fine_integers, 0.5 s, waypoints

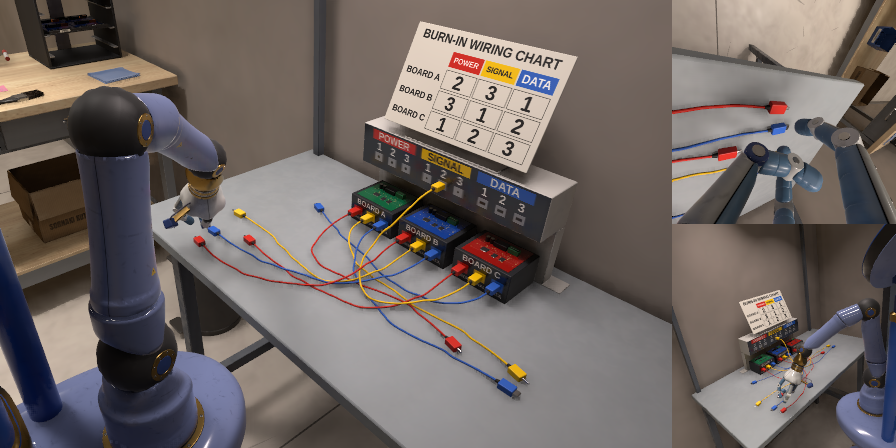R 356 325 928, 17 51 -85, 24 81 53, 34, tips 0 28 103, 20 11 147, -20 11 146. Base. Camera -133 -618 1569, 59 61 -53, 73 -68 3
35595,32483,92809,4207,29005,8330,3351,0,2828,10274,2015,1097,14681,-2017,1114,14613,0,0,0

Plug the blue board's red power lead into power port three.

35451,32648,87066,1280,29793,8569,3315,0,2845,10182,2005,1094,14685,-1953,1083,14643,18,0,1
